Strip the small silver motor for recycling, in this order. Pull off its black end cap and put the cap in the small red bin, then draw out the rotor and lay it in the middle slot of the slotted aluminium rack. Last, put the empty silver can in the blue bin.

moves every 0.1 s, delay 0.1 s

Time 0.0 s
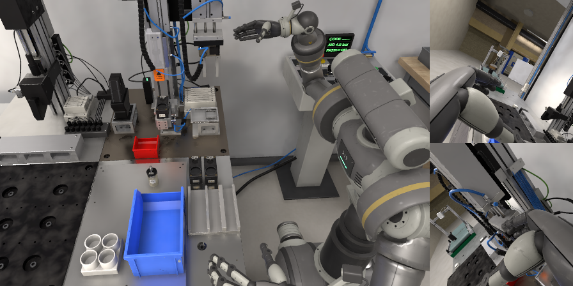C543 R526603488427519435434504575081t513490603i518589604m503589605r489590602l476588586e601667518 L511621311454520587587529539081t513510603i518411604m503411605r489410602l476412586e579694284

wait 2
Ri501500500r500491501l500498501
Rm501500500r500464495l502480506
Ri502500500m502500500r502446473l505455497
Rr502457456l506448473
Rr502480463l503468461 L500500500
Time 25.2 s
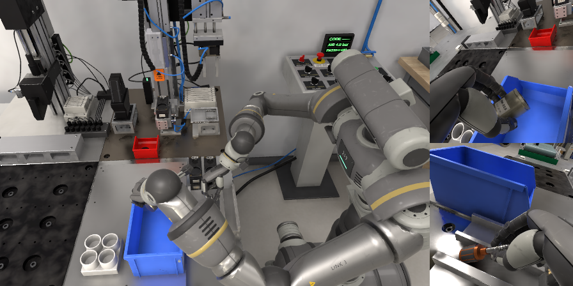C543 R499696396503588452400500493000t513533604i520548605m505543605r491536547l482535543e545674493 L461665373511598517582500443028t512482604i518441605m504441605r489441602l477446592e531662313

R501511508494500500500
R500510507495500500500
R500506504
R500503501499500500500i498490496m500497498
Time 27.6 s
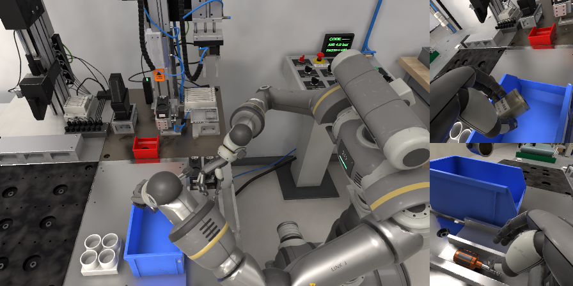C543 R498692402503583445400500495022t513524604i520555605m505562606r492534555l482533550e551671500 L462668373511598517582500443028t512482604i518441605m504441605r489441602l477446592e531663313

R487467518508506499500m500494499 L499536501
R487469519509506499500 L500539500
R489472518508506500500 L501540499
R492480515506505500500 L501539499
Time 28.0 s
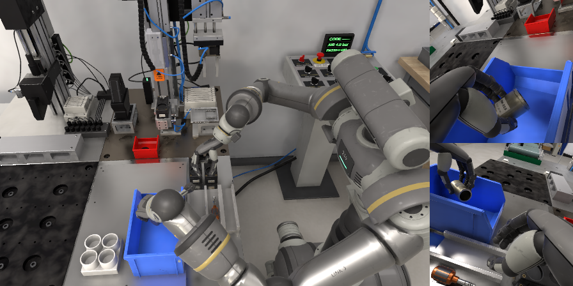C543 R492678410499589455400501503019t513523604i520555605m505555605r492534555l482533550e547663500 L462684373511598517583500444028t512482604i518441605m504441605r489441602l477446592e535671312

R493488510504503500500 L500536499
R496494505 L500528500
R499498501501501500500 L500520500
L500515500
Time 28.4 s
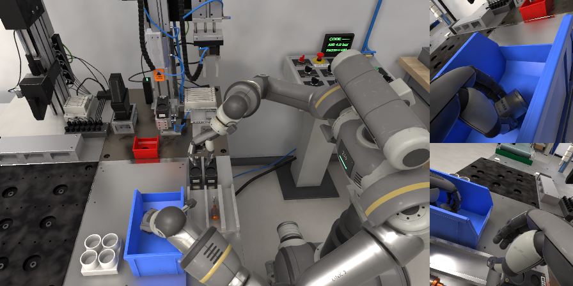C543 R490673414497591459400500507019t513523604i520555605m505555605r492534555l482533550e545659500 L462698373511598517583500444028t512482604i518441605m504441605r489441602l477446592e538679311

L500512499
L500507499
hold
hold
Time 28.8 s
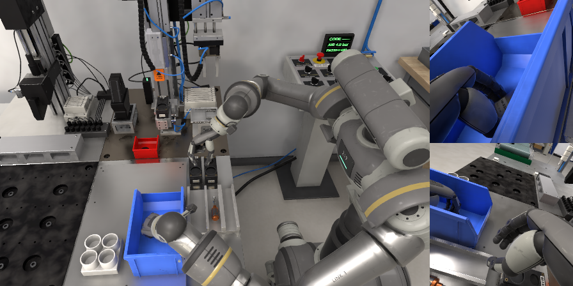C543 R490673414497592460400500508019t513523604i520555605m505555605r492534555l482533550e545659500 L462703372511598517583501444028t513482604i518441605m504441605r489441602l477446592e540681312

L499501500t500486497i500508498m500504499r501502499
Lt501500500i500501500m500501500r500501500
L500500500t500501500i500499500m500499500r500499500l500499500
hold
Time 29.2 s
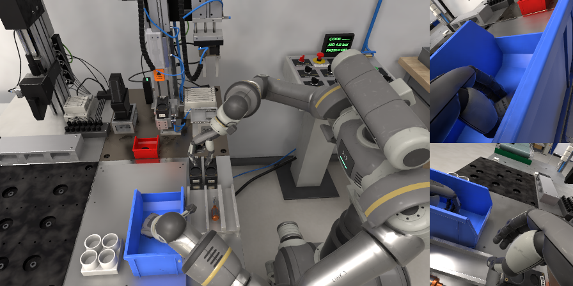C543 R490673414497592460400500508019t513523604i520555605m505555605r492534555l482533550e545659500 L462703372511598517583500444031t513484605i518441605m504441605r490441602l477446592e540681312

Lt500499500i500499500m500498500r500498500l500498500
Lt499500500i500499500r500498500l500498500
Lt500504500i500495500m500495500r500495500l500494500
Lt500507499i500492500m500492500r500492500l500488500
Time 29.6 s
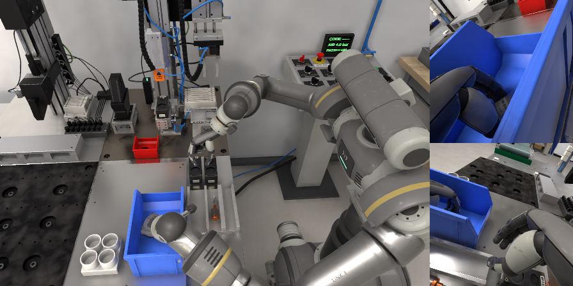C543 R490673414497592460400500508019t513523604i520555605m505555605r492534555l482533550e545659500 L462703372511598517583500444033t513485605i518439606m504439605r490439602l477444592e540681312

Lt500507500i500492500m500491500r500491500l500486500
Lt500504500m500495500r500494500
Lt500501500
hold
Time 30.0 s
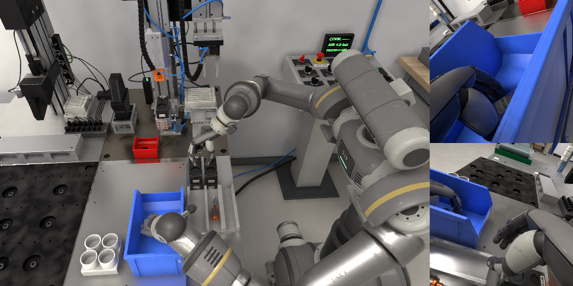C543 R490673414497592460400500508019t513523604i520555605m505555605r492534555l482533550e545659500 L462703372511598517583500444049t513492605i518431606m504430605r489430602l477429592e540681312

L500494500
L499483500
L499470500
L500459501
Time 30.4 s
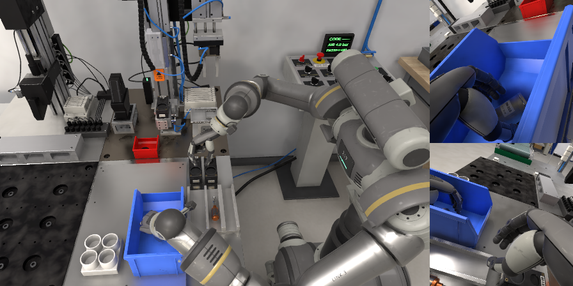C543 R490673414497592460400500508019t513523604i520555605m505555605r492534555l482533550e545659500 L462698372511598517583500444048t513491604i518430606m504430605r489430602l477429592e539679311

L501452501e488475499
L501450501
L502451498501501499500
L504452493502503498500
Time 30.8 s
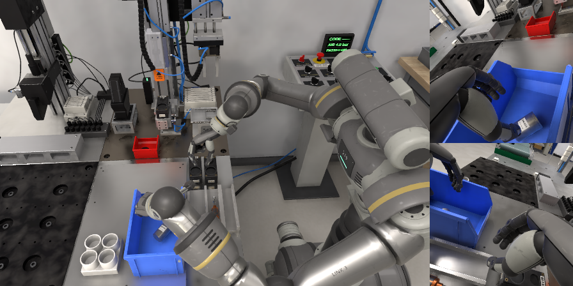C543 R490673414497592460400500508019t513523604i520555605m505555605r492534555l482533550e545658500 L462676372511598518583501444048t513491604i518430606m504430605r489430602l477429592e534670311

L507457485503505497500
L511465476504506496500
L512474475505507496500
L509481480504506497500
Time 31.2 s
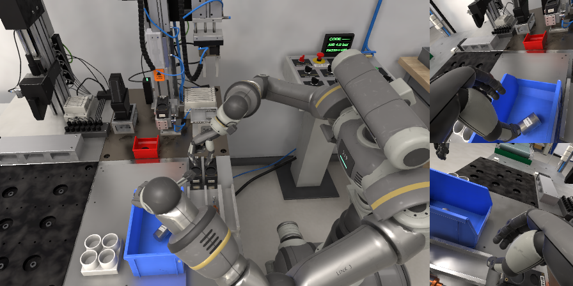C543 R490673414497592460400500508019t513523604i520555605m505555605r492534555l482533550e545659500 L466659365517596522578500437048t513491604i518430606m504430605r489430602l477429592e532661309

L505489489502503498500
L501495496
L500499499
hold
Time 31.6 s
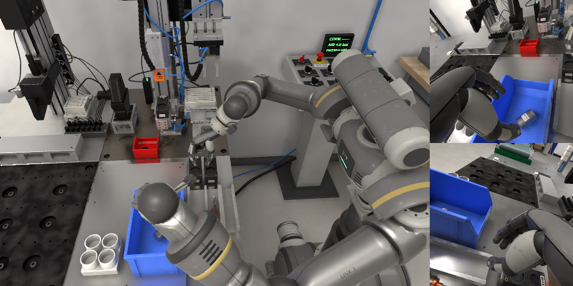C543 R490673414497592460400500508019t513523604i520555605m505555605r492534555l482533550e545659500 L468654361521595524575500434048t513491604i518430606m504430605r489430602l477429592e533658306

L500501500
hold
hold
hold
L500501500
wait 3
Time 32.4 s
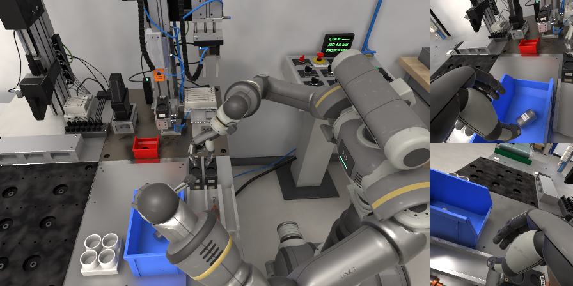C543 R490673414497592460400500508019t513523604i520555605m505555605r492534555l482533550e545659500 L468655361521595524575500434048t513491604i518430606m504430605r489430602l477429592e533658306

hold
hold
hold
hold
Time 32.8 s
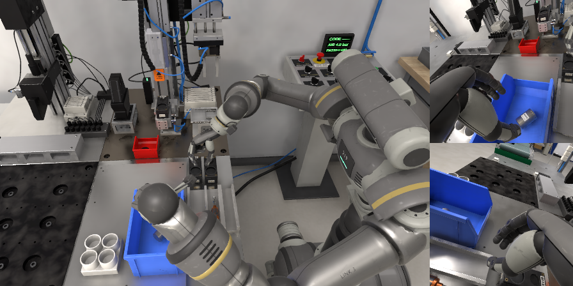C543 R490673414497592460400500508019t513523604i520555605m505555605r492534555l482533550e545659500 L468655361521595524575500434048t513491604i518430606m504430605r489430602l477429592e533658306

hold
hold
hold
hold
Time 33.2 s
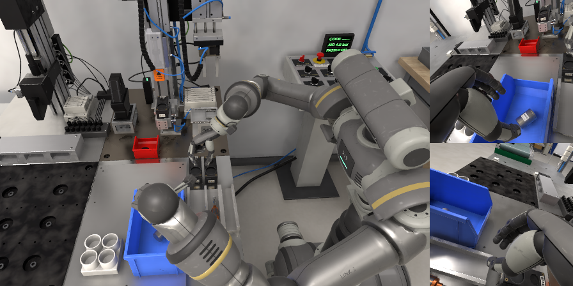C543 R490673414497592460400500508019t513523604i520555605m505555605r492534555l482533550e545659500 L468655361521595524575500434048t513491604i518430606m504430605r489430602l477429592e533658306

done
